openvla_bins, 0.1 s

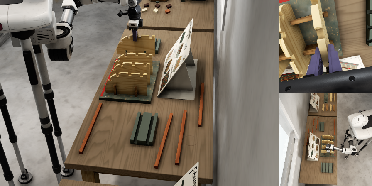R -24 -308 2031, 2 81 59, 17 -59 79, 12. Base. Camera 1125, -3 -81 -58

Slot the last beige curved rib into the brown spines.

128 130 129 128 128 128 0 128 128 128
